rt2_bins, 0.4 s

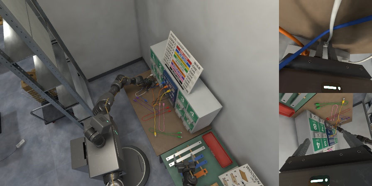R 540 -171 319, 18 80 -57, -98 22 0, 110. L 597 672 18, 59 31 -74, -47 89 0, 15. Base. Camera 308 -339 1643, 5 50 -86, 96 -26 -10

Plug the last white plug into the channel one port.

0 128 128 128 128 128 128 0 120 131 134 128 128 128 255 128 128 128
